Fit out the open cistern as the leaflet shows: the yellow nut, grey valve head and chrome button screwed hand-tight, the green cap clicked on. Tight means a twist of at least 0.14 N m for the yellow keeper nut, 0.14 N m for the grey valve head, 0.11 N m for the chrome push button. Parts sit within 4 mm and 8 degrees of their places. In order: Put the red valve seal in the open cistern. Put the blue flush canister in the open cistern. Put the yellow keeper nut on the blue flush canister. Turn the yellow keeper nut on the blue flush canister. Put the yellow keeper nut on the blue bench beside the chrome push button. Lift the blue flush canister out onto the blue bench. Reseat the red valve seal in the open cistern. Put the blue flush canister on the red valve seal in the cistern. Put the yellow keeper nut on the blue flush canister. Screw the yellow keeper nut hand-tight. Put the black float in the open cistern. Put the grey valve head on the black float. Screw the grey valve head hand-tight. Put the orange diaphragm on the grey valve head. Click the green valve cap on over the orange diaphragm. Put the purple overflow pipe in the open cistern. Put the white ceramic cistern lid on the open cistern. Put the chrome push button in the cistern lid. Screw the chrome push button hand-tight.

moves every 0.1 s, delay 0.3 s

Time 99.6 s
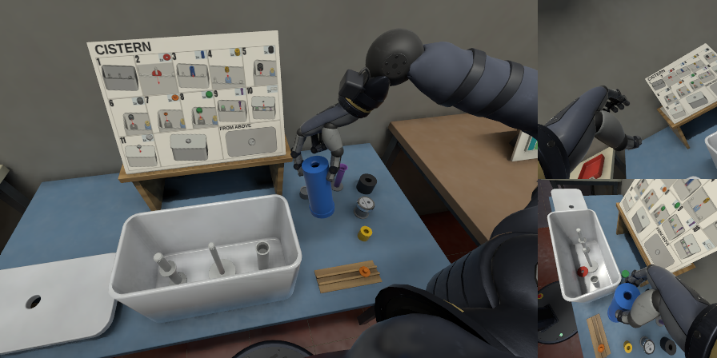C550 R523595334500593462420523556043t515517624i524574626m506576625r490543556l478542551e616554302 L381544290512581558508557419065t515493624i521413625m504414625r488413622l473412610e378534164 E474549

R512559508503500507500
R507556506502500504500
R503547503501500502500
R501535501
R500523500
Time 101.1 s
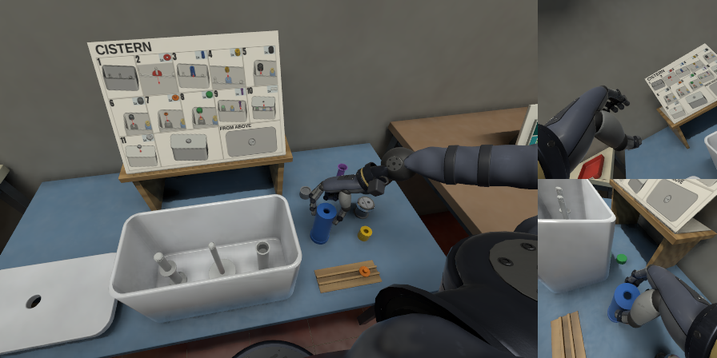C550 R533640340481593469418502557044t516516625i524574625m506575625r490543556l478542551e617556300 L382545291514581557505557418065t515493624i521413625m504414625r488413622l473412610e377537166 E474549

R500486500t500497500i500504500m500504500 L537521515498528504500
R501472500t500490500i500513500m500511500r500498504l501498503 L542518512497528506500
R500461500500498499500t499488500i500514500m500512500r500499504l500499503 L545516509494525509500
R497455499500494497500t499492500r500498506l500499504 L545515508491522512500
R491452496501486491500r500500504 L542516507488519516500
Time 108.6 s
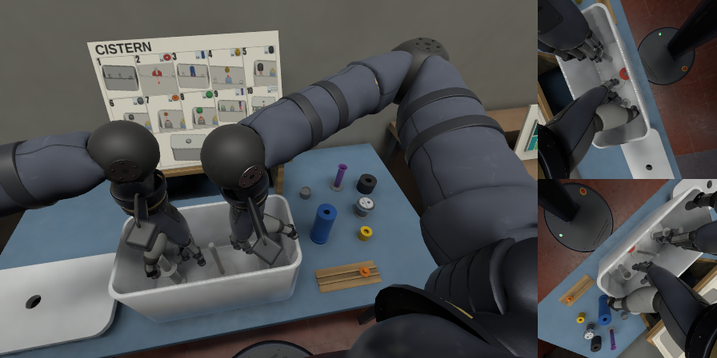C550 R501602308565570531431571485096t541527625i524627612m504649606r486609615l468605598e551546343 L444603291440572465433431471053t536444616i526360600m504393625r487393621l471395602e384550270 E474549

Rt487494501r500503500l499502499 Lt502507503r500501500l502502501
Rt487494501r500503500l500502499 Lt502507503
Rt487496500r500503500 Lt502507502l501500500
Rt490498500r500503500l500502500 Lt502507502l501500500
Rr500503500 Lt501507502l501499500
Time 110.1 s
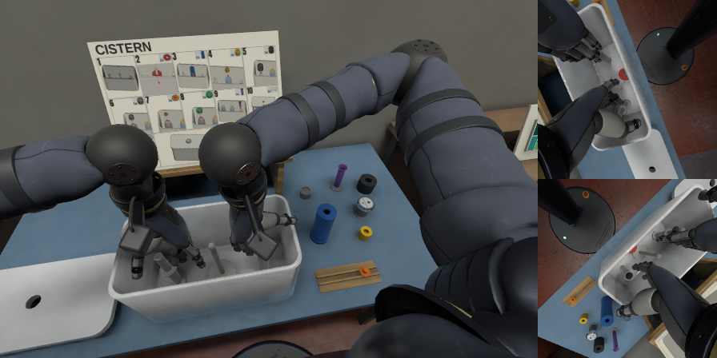C550 R501603308567569527432572483096t512520628i524627613m504649606r486623614l466616593e551547344 L443606291440574469430433475072t523465625i526360600m504396626r487396622l472399604e383552269 E474549

R499502498496503498500r500503499l500501499 L497507500501506498500
R500502498497503498500r500502499l500501499 L497506500501505498500
R500502499498502499500r500503499l499502497 L498503500500503499500
Rt500499500l499502497 L499501500
Rr500502499l499502497
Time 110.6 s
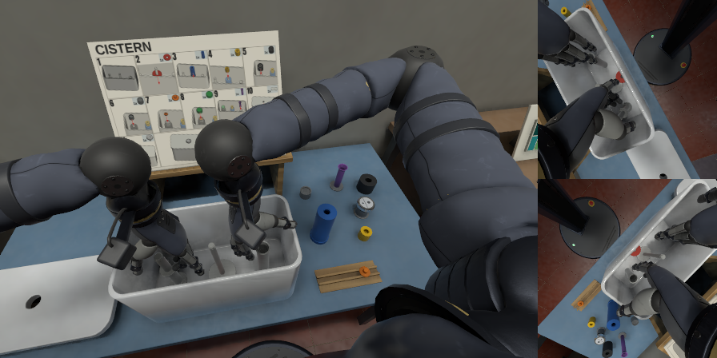C550 R501604306571568518434573481096t512521628i524627613m504649606r485628611l465618592e551549344 L441609291441577476425437483071t515464624i526360600m504396626r487396622l472399604e381555266 E474549

hold
Rt505496500l499502497
Rt503496500
Rt499496499
Rt497507500
Rt498507500
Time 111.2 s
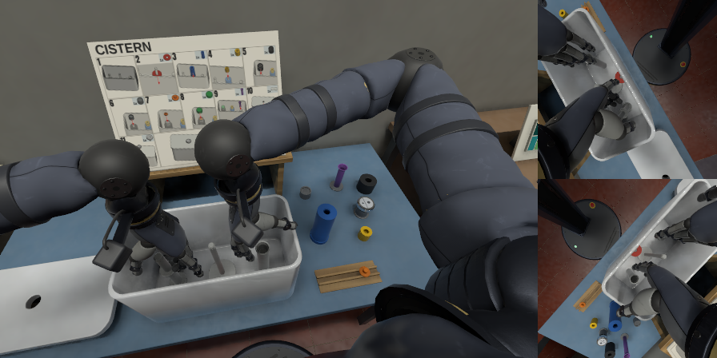C550 R501604306571568517434573481096t515519628i524627613m504649606r484631610l465618591e551550344 L441610291441577477424437484071t515464624i526360600m504396626r487396622l472399604e380555266 E474549

hold
Rt500504500
hold
hold
Rt500502500
hold
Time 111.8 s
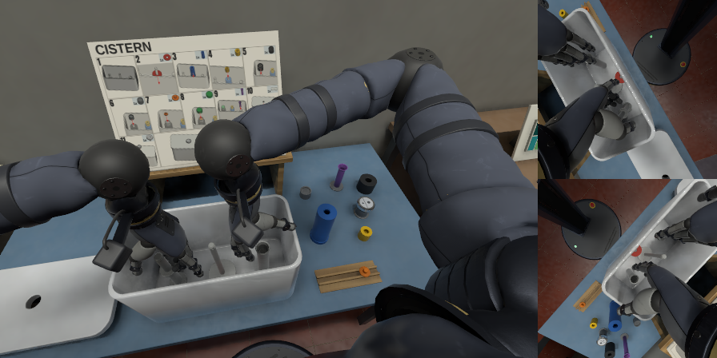C550 R501604306571568517434573481096t512526628i524627613m504649606r484631610l465618592e551550344 L441610291441577477424437484071t515464624i526360600m504396626r487396622l472399604e380555266 E474549

hold
Rt505496500
Rt503496500
Rt498496500
Rt498511499
hold
Rt501511498
Rt501505499
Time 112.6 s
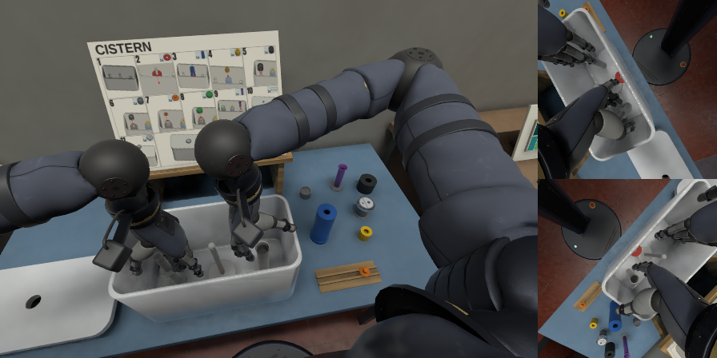C550 R501604306571568517434573481096t513523628i524627613m504649606r484631610l465618592e551550344 L441610291441577477424437484071t515464624i526360600m504396626r487396622l472399604e380555266 E474549

Rt500501500
Rt500498500
hold
Rt500499500
Rt500498500
R500501500 L500501499
R500509500 L500509499
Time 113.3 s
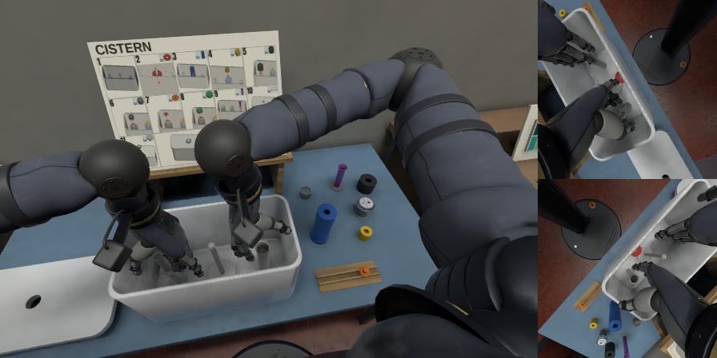C550 R501604306571568517434573481089t514534626i524627613m504649606r484631610l465618591e551550344 L441610291441577477424437484071t515464624i526360600m504396626r487396622l472399604e380555266 E474549

R500518499 L500518500
R500523499t501500501 L500523500
R500524500 L500524501
R500524500t500501500 L500524500
R500523500t499503499 L501524500
R500523499 L501524499
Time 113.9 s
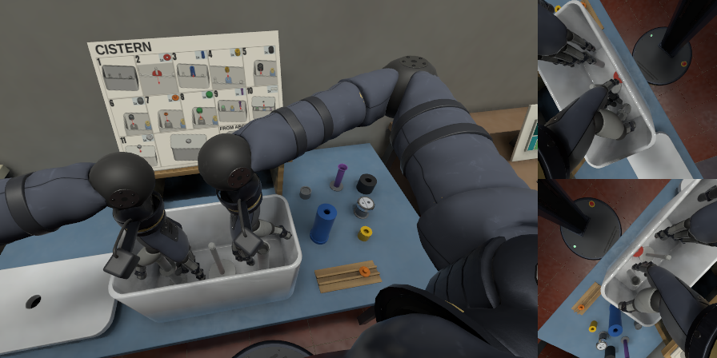C550 R501612306571568517434573481090t515533627i524627613m504649606r484631610l465618591e550555344 L441617291440577476424437484071t515464624i526360600m504396626r487396622l472399604e381561266 E474549

R500524500t500501500 L500524500
R500524500t500499500 L500523500e500508499
R500524500 L500523500
R501523499l499502497e499509499 L500523500
R501524499t500499500 L500524500
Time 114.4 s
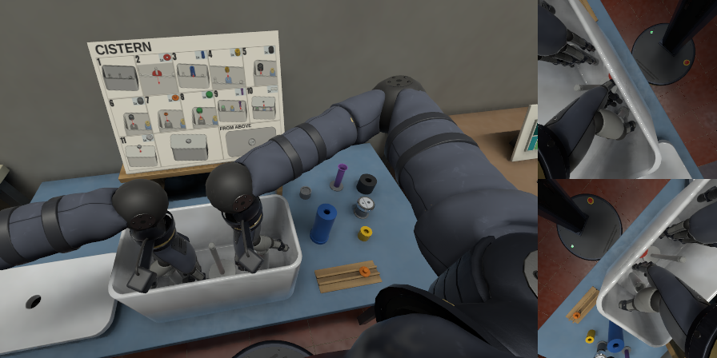C550 R501625306571568517434573481088t514535627i523627613m504649606r484631610l465619591e550563343 L441630291440577476424437484071t515464624i526360600m504396626r487396622l472399604e382567266 E474549

R500524500 L500524500
R499524500 L500524499
R500523500 L501523500
R500521499 L501522500
R500517499 L500518500
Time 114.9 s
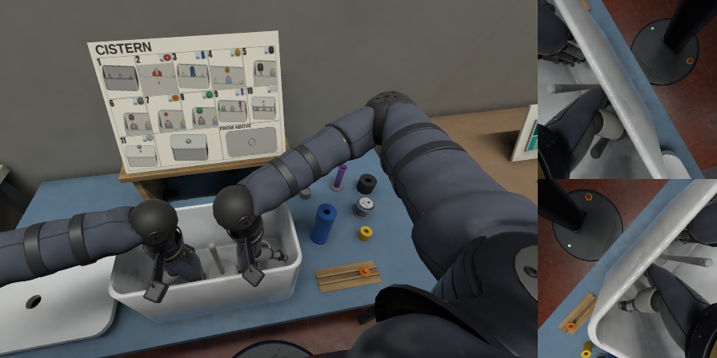C550 R501638306571568517434573481089t514534627i524627613m504649606r485631610l464618591e549569343 L441643291440577476424436484071t515464624i526360600m504396626r487396622l472399604e383574266 E474549

R500513500 L500513500
R500509500 L500509500
R500507500 L500507500
R500504500
Rm500501500
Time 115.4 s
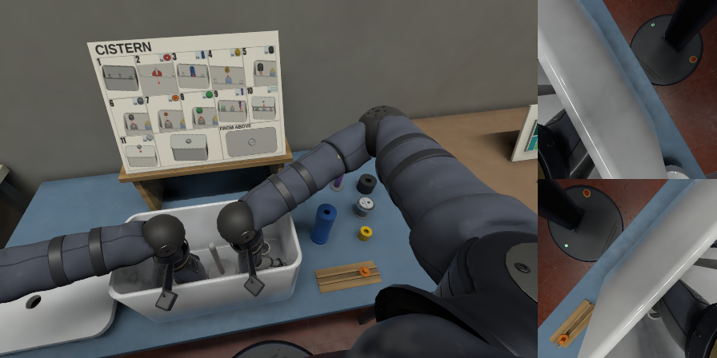C550 R501648306571568517434573481089t514534627i524627613m504649606r484631610l464618591e548574341 L442653291440577477424437484071t515464624i526360600m504396626r487396622l472399604e385579265 E474549

Rm500501500 Li500499499
Rm500502499 Li500498498
Rm500504496 Lm500500499
R501499501m499505494 L499499499i500498498
R501497500m499503496 L500497500
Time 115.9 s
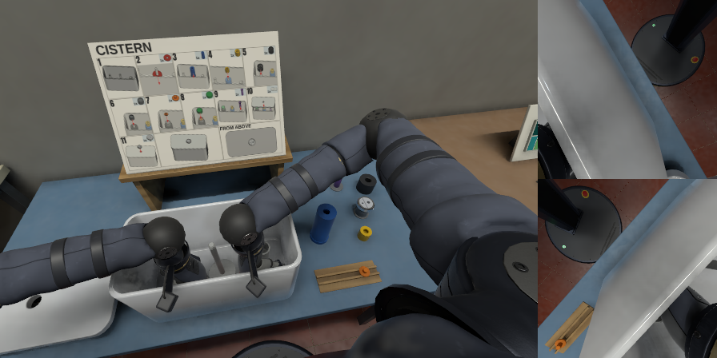C550 R500648306570570517433572481088t514534626i524627613m504647608r484631610l464618591e549574342 L442654292441578477424438484071t515464624i526360601m504396626r487396622l472399604e384579265 E474549

R499497500m500502497 L501497501
R498498499m500499501 L502499501i500501500
R497499498 L503500501i500501501
R497500498 L503500501m500500501
R498500499m500499501 L503500501
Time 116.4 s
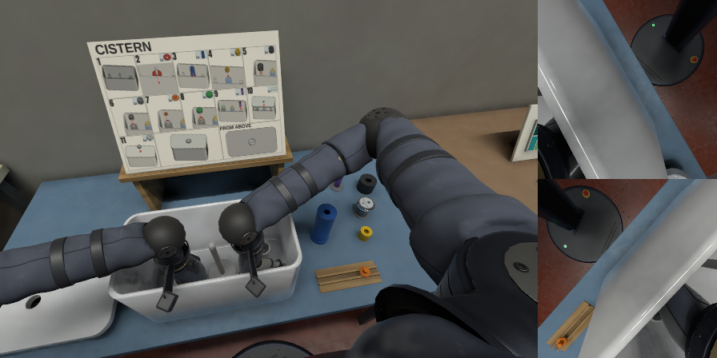C550 R501648306571569517434573481090t514534627i524627613m504651604r484631610l464619591e548574341 L442653291441577477424437484072t515464624i526358599m504396625r487396622l472399604e385579265 E474549

R498500499m501499501 L502500501
R498500499 L502499501
R498500498 L502499501
Rm502501500 L502500501
Li500497497
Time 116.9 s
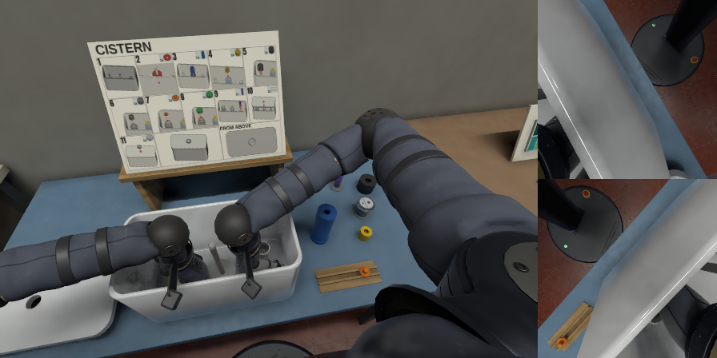C550 R499648305571568517434573481089t514534627i524627613m504648607r485631610l464619591e546574341 L443653292440577477424437484071t515464624i526360601m504396626r487396622l472399604e386579266 E474549

Rm502504496 Li499496496
Rm501505495 Li499495494
Rm500503496 Li499497496
Rm499503496
R498500500m498503496 L502500501i499497496
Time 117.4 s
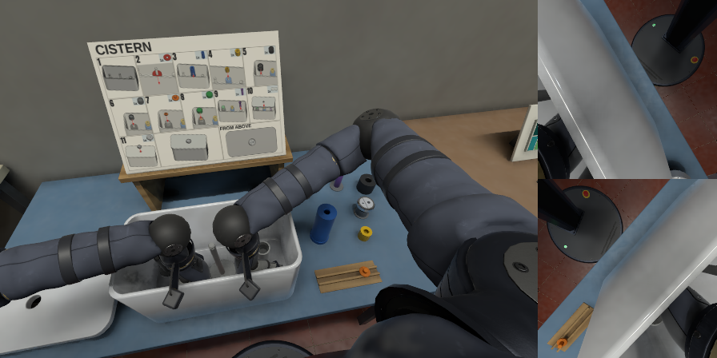C550 R499648305571568517434573482088t514534626i524627613m505647609r484631610l464619591e546574341 L443653292440577477424436484071t515464624i526360601m504396626r487396622l472399604e386579267 E474549

R498499500m497506494 Li499496496
R498499500m497508492 L502499501i499496496
R498498500 L501498501i499497497
R498497499m500508492 L501497501i499496496
R498496499m504508492 L501496501
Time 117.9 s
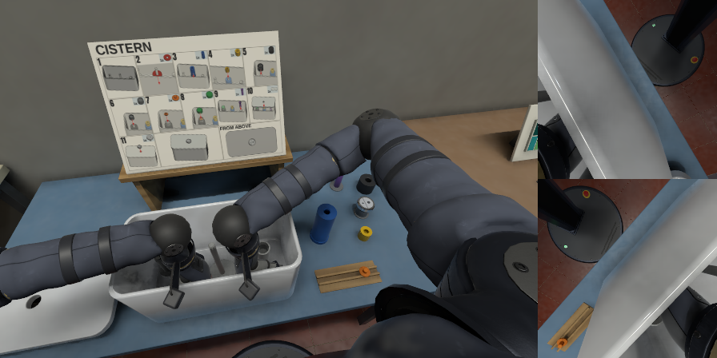C550 R499647305571568517435573482088t514534626i524627613m503646609r484631610l464619590e546574342 L444653292440577477424436484070t515464624i526361601m504396626r487396622l472399604e386579267 E474549

R499495499m508508492l500502497 L501494501i500493493
R499493499m508507492 L502493500i500496495
R498493499m507504495 L502492500i499497497
R498493499m504503496 L502492501
R499493499m499503496 L501493501i499497497
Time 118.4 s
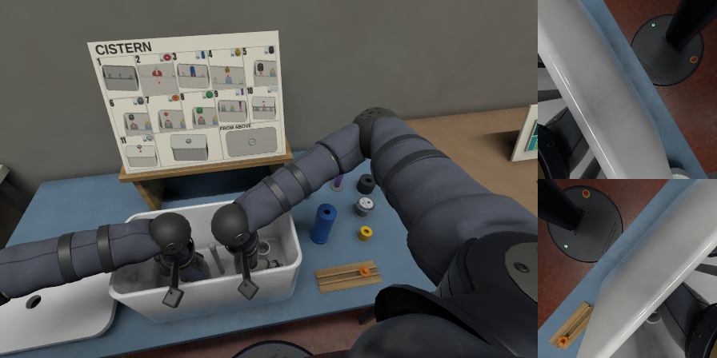C550 R499646305572568517435574482089t514534627i524627613m505649607r484631610l465619590e546573342 L443651292440576477425436484070t515464624i526361603m504396626r487396622l472399604e386578267 E474549

R499494500m493503496 L501494501i499497497
Rm492504495
Rm492506493 Li500497497
Rm495506494
Rm501504497 Li501497497
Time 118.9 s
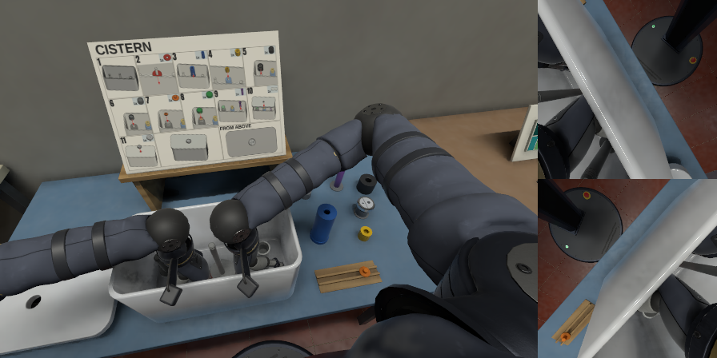C550 R499643305571568517435573482089t514534627i524627613m504647608r484631610l465619591e546572342 L444648293440577477425436484069t515464624i525363605m504396626r487396622l472399604e386577267 E474549

Rm508503498
R499498499 L501498500i500497497
R499491499m508504496 L501492500i499497497
R499484499m508505495 L500486500i498497497
R499482500m506506493 L500483500i497497497
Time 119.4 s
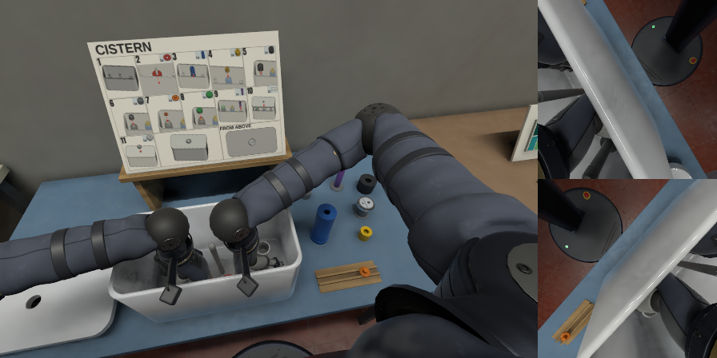C550 R499643305571568517435573482089t514534627i524627613m502648607r484631610l465619591e546572342 L444648293440577477425436484069t515464624i527363605m504396626r487396622l472399604e386577267 E474549

R500482500m501505494e500487502 L501482500
R499481500m495503496 L502482501
R499481499m492503496 L501483500500500499500i500497497e498487502
R499481500499500500500m492504495 L501483501i502497497e497488501
R499481501498500499500m493505494 L501482501499500499500i503497497
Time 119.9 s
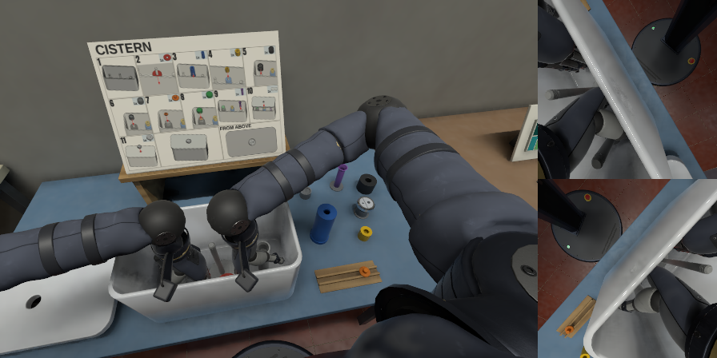C550 R499634305571568517435573482090t514534627i524627613m509649606r485631610l465619590e546566343 L444641292440577477425436484069t515464624i524364606m504396626r487396622l472399604e385573268 E474549

R498481501497499499500m498504496 L500482501498500498500i504497497
R498482502496499499500m504503498 L500482502497500498500
R498482503495500498500m508501500 L500483502496499498500i499497497
R498481503495500498500m508501500 L500483502496499497500i496497497
R498481503496500498500m508502498 L499482502495500497500i493497496
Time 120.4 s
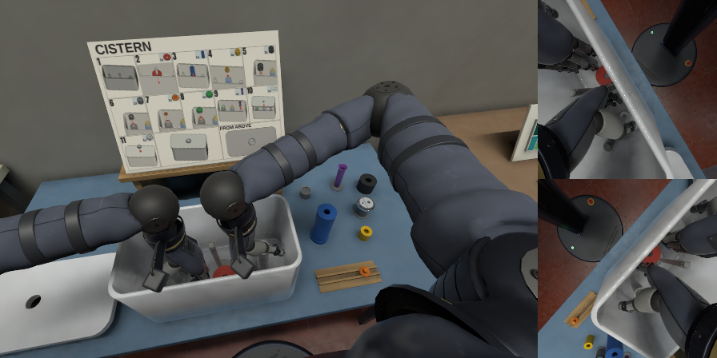C550 R498625305572568515435574479090t514534627i524627613m498649605r485631610l465619590e547561344 L444632293441577476423437486069t515464624i528364606m504396626r487396622l472399604e383567268 E474549

R498482503496500498500m507504495 L499482502495500497500i493497496
R497482502495500498500m503505495 L499483502495500497500
R498482503495500497500m497505494 L499483503496499497500i500493493
R498481503495500498500m492504495 L500483503496499497500i506493493
R497481503495500498500m492503496 L500483502495500498500i508493493
